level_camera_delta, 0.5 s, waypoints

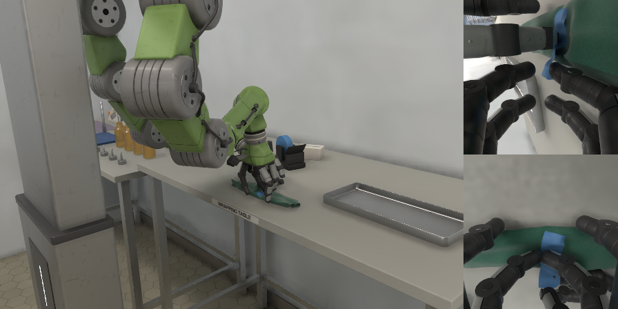R 67 419 1100, 10 99 8, -62 0 78, 65, tips 18 -41 146, 18 41 147, -18 6 146, -18 -7 146. L 109 401 1149, 47 37 -80, -7 92 39, 10, tips 18 13 147, 18 -13 146, -18 -12 147, -18 12 147. Base. Camera 1321, -1 27 96, 100 4 0

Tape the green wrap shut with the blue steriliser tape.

R500502499500500500501t500500500i500500500m500500500r500501500 L504499502500500500499t500500500i500500500m500500500r500500500 B500500500
